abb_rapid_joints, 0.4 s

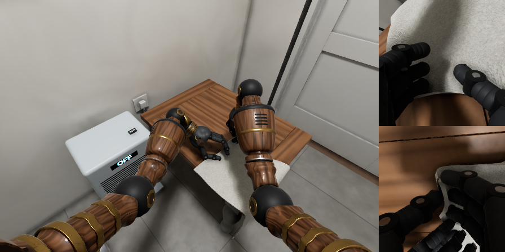R joints 40 -8 73 -6 -109 138, 663 -162 513, 7 1 -100, -71 -70 -6, 3, tips 0 -7 142, 23 8 145, 0 13 147, -23 10 146. L joints 42 -14 45 46 -98 -63, 589 -102 482, -30 -79 -53, -38 61 -69, 26, tips 0 22 145, 23 -21 146, 0 -21 146, -23 -21 146. Torso joints 379. Head 3 46. Camera 131 4 1104, 70 3 -72, 5 -100 0
T_ROB_R: MoveAbsJ [39.9,-8.4,73.2,-6.4,-109.4,138.0], vmax, fine, tool0;
T_ROB_R: g_MoveTo 2.9;
T_ROB_R: Set_thumb [0.0,-7.2,142.2];
T_ROB_R: Set_index [23.0,8.0,145.3];
T_ROB_R: Set_middle [0.0,13.4,147.0];
T_ROB_R: Set_ring [-23.0,9.7,146.0];
T_ROB_L: MoveAbsJ [41.8,-14.3,44.8,46.3,-97.5,-63.1], vmax, fine, tool0;
T_ROB_L: g_MoveTo 25.5;
T_ROB_L: Set_thumb [0.0,22.2,144.7];
T_ROB_L: Set_index [23.0,-21.3,146.2];
T_ROB_L: Set_middle [0.0,-21.0,146.4];
T_ROB_L: Set_ring [-23.0,-21.2,146.2];
Set_torso [378.6];
Set_head [2.8,45.7];

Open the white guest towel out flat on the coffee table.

T_ROB_R: MoveAbsJ [43.1,-9.8,63.4,-12.2,-108.8,137.7], vmax, fine, tool0;
T_ROB_R: g_MoveTo 0.0;
T_ROB_R: Set_thumb [0.0,-0.8,139.4];
T_ROB_R: Set_index [23.0,5.1,144.5];
T_ROB_R: Set_middle [0.0,6.1,144.5];
T_ROB_R: Set_ring [-23.0,4.6,143.8];
T_ROB_L: MoveAbsJ [41.7,-14.3,44.4,46.3,-97.4,-63.2], vmax, fine, tool0;
T_ROB_L: g_MoveTo 31.1;
T_ROB_L: Set_thumb [0.0,27.6,145.6];
T_ROB_L: Set_index [23.0,-21.2,146.2];
T_ROB_L: Set_middle [0.0,-21.6,146.6];
T_ROB_L: Set_ring [-23.0,-21.1,146.3];
